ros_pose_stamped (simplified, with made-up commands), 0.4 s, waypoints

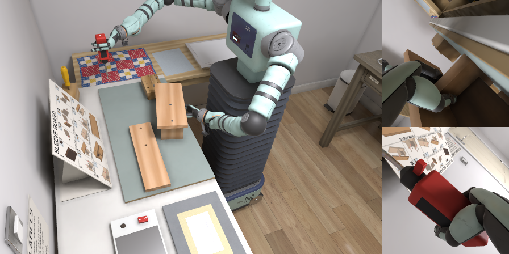R 669 -243 1187, 97 -22 -12, 22 97 2, 15, tips 11 28 101, 17 68 109, 2 43 101. L 396 27 936, 97 -24 0, 24 97 0, 11, tips 14 -33 104, 18 -56 105, 5 -57 104. Base. Camera 803 979 1867, -33 -63 -70, -91 42 5
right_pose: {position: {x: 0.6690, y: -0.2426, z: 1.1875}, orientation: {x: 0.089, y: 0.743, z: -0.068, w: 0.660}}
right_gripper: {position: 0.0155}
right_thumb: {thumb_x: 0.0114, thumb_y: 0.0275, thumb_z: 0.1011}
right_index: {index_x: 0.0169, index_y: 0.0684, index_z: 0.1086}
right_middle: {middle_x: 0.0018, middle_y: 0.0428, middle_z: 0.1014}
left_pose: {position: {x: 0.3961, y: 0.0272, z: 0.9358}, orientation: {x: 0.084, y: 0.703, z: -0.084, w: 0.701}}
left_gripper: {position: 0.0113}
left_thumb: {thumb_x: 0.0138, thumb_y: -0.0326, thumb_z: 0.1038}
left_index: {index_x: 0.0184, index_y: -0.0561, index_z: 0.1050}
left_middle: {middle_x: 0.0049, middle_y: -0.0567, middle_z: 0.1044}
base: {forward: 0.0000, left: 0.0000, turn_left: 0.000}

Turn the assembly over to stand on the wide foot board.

right_pose: {position: {x: 0.6689, y: -0.2427, z: 1.1879}, orientation: {x: 0.089, y: 0.744, z: -0.068, w: 0.659}}
right_gripper: {position: 0.0005}
right_thumb: {thumb_x: 0.0185, thumb_y: 0.0644, thumb_z: 0.0793}
right_index: {index_x: 0.0163, index_y: 0.0455, index_z: 0.1056}
right_middle: {middle_x: 0.0037, middle_y: 0.0345, middle_z: 0.0972}
left_pose: {position: {x: 0.3949, y: 0.0271, z: 0.9516}, orientation: {x: 0.082, y: 0.702, z: -0.083, w: 0.702}}
left_gripper: {position: 0.0003}
left_thumb: {thumb_x: 0.0206, thumb_y: -0.0731, thumb_z: 0.0722}
left_index: {index_x: 0.0162, index_y: -0.0243, index_z: 0.0881}
left_middle: {middle_x: 0.0044, middle_y: -0.0400, middle_z: 0.0972}
